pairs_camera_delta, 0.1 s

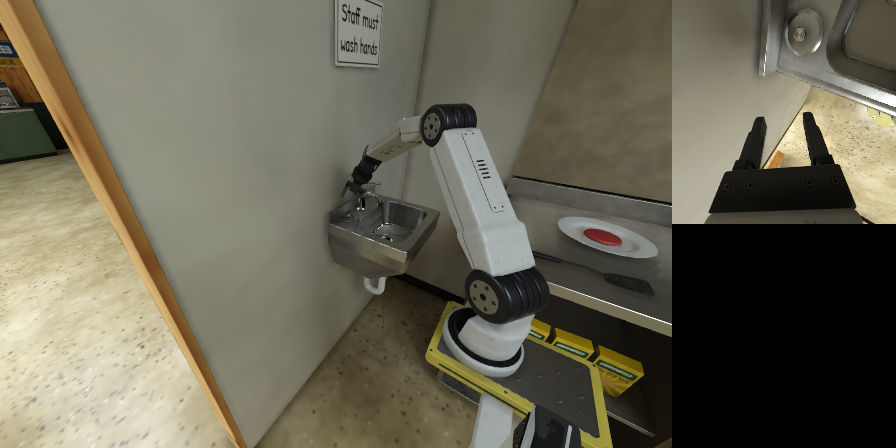R 51 -100 928, -37 67 65, 88 48 1, 42. Camera 660, 0 -86 -51

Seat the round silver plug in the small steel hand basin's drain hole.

position x=+12 y=+13 z=+51 rotation rx=+9.0 ry=-5.0 rz=-14.1 grip=-1
